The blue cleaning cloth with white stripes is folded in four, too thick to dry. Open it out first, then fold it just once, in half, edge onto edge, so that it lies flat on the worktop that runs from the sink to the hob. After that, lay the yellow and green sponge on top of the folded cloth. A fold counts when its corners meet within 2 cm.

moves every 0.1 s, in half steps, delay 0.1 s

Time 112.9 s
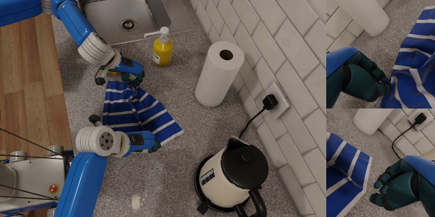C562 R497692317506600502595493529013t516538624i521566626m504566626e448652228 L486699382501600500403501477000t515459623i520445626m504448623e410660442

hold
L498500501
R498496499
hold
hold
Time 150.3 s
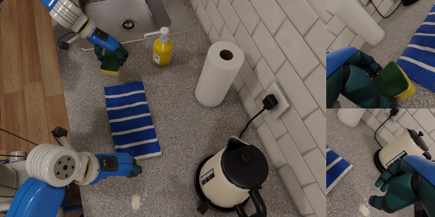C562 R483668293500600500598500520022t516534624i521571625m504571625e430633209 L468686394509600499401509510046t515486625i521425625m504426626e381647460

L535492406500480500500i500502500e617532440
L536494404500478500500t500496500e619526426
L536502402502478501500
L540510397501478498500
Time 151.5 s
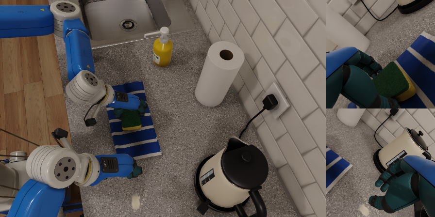C562 R483668292500600500598500520022t516534624i521571625m504571625e430632209 L486699348508600502402508480048t515488625i521424626m504425626e427664420

L498510501
L498502501t500496499
hold
hold
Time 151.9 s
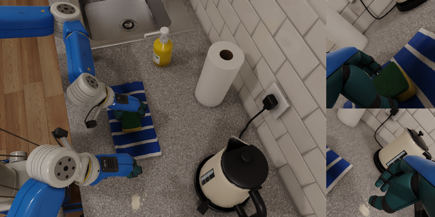C562 R483668292500600500598500520022t516534624i521571625m504571625e430632209 L486701348508600502402509480049t515488624i521424626m504425626e427665420

Li500502500
hold
hold
Lt500498501i500498500m500498500
Lt500505501i500490500m500489500
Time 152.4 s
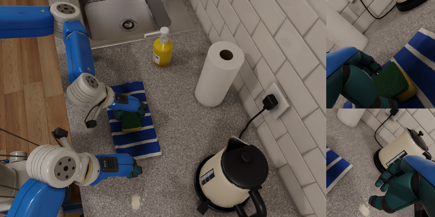C562 R483668292500600500598500520022t516534624i521571625m504571625e430632209 L486701348508600502402508480049t515489624i521424626m504425626e427665420

Lt500509500i500486499m500484499
Lt500508499i500487499m500486499
Li500493499m500492499
Li500498500m500498500
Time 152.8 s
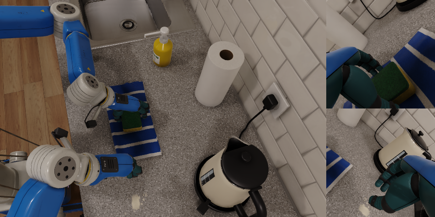C562 R483668292500600500598500520022t516534624i521571625m504571625e430632209 L486701349508600502402508480075t515498624i521408625m504408625e427665420

hold
L498494501
L498482501
L498462501
L498440501
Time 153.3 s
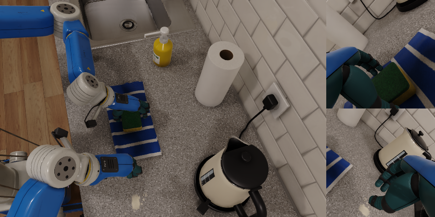C562 R483668292500600500598500520022t516534624i521571625m504571625e430632209 L486700348508600502402508480076t515499624i521408625m504408625e427664420

L498424501
L496428507
L493442519
L484456543e486474536
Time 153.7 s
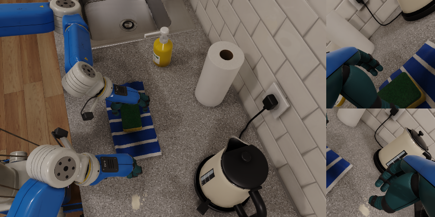C562 R483668292500600500598500520022t516534624i521571625m504571625e430632209 L486686349508600502402509480076t515499624i521408625m504408625e429658421

L477462571
L468464597
L464466615
L459470624
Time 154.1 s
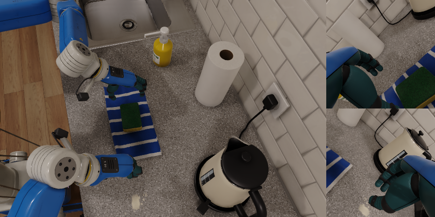C562 R483668292500600500598500520022t516534624i521571625m504571625e430632209 L481679364508600502402509480076t515499624i521408625m504408625e419654436

L462474622500500500500e404474590
L464478615e403474578
L467480601e407474564
L473486578
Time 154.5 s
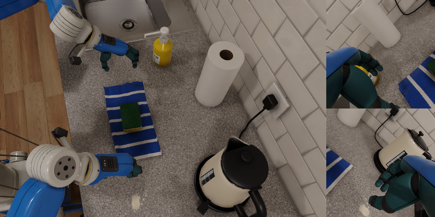C562 R483668292500600500598500520022t516534624i521571625m504571625e430632209 L474674388509600502402509480076t515499624i521408625m504408625e400649452

L482490551
L491494527
hold
hold
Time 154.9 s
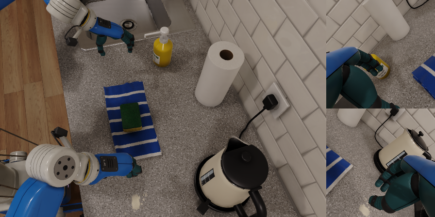C562 R483668292500600500598500520022t516534624i521571625m504571625e430632209 L471673397509600502402509480076t515499624i521408625m504408625e393647456

hold
hold
hold
hold
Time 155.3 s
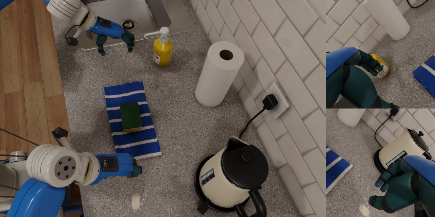C562 R483668292500600500598500520022t516534624i521571625m504571625e430632209 L472673397509600502402509480076t515499624i521408625m504408625e393647456

hold
hold
hold
hold
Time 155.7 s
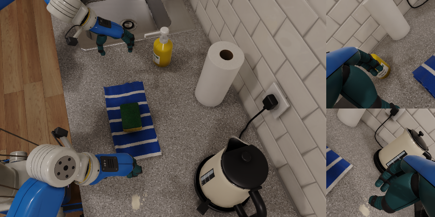C562 R483668292500600500598500520022t516534624i521571625m504571625e430632209 L472673397509600502402509480076t515499624i521408625m504408625e393647456

hold
hold
hold
hold
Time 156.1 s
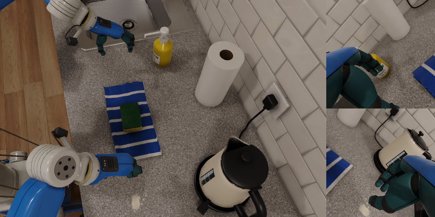C562 R483668292500600500598500520022t516534624i521571625m504571625e430632209 L472673397509600502402509480076t515499624i521408625m504408625e393647456

done
